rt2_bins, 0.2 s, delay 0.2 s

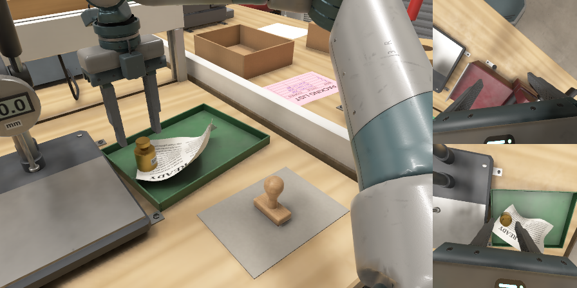R 454 -598 87, 0 0 -100, -69 -72 0, 59. L 678 -79 245, 0 0 -100, 0 100 0, 128. Camera 213 -121 409, 16 -81 -57, -99 -17 -3

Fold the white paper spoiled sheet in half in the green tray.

0 127 128 117 128 129 128 144 128 128 128 128 128 128 0
